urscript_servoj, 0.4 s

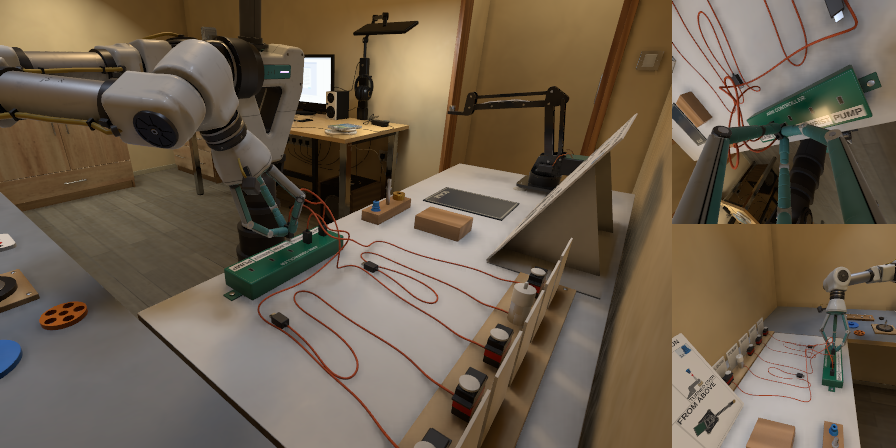R joints 105 90 -104 122 -66 72 -2, 371 -239 84, -2 50 -87, -88 -42 -22, 6, tips 0 -13 198, 2 1 198, -11 7 198. Torso joints 256. Camera 822 -641 358, -58 71 -40, 77 64 1
servoj([1.8384, 1.5783, -1.8091, 2.1288, -1.1552, 1.2577, -0.0429])
rq_move(246)
set_thumb([0.000, -0.013, 0.198])
set_index([0.002, 0.001, 0.198])
set_middle([-0.011, 0.007, 0.198])
set_torso([0.256])

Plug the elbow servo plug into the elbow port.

servoj([1.8219, 1.5869, -1.8207, 2.1303, -1.1484, 1.2230, -0.0785])
rq_move(250)
set_thumb([-0.001, 0.006, 0.191])
set_index([-0.001, -0.001, 0.197])
set_middle([0.008, -0.014, 0.186])
